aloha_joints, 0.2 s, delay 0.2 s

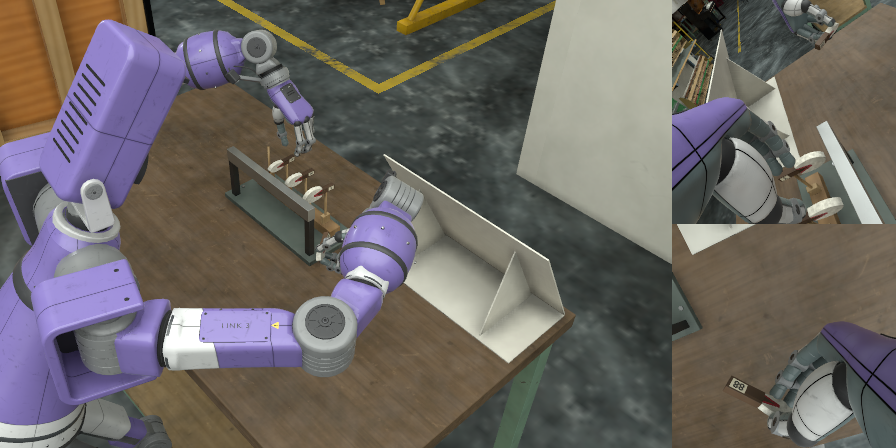R joints 114 31 -79 77 115 -99 92, 481 -48 205, -67 61 -42, 32 -28 -91, 10, tips 15 34 124, 23 59 125, 7 59 124, -10 43 55. L joints 118 58 -76 81 114 -79 -45, 547 260 239, 1 0 -100, -37 93 -1, 31, tips 15 -24 125, 23 -70 125, 7 -70 125, -10 -41 66. Torso joints 428. Base. Camera 51 -948 1173, 33 67 -67, 90 -44 2
[2.063, 1.016, -1.321, 1.413, 1.996, -1.376, -0.783, 0.33, 0.015, -0.024, 0.125, 0.023, -0.070, 0.125, 0.007, -0.070, 0.125, -0.010, -0.041, 0.066, 1.993, 0.544, -1.378, 1.340, 1.999, -1.729, 1.603, 0.10, 0.015, 0.034, 0.124, 0.023, 0.059, 0.125, 0.007, 0.059, 0.124, -0.010, 0.043, 0.055, 0.428, 0.000, 0.000, 0.000]

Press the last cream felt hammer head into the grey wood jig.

[2.127, 0.953, -1.355, 1.554, 1.991, -1.323, -0.611, 0.32, 0.015, -0.025, 0.125, 0.023, -0.069, 0.125, 0.007, -0.069, 0.125, -0.010, -0.041, 0.066, 1.937, 0.593, -1.329, 1.445, 2.090, -1.591, 1.848, 0.00, 0.017, 0.051, 0.118, 0.022, 0.050, 0.121, 0.006, 0.052, 0.121, -0.010, 0.043, 0.055, 0.426, 0.000, 0.000, 0.000]
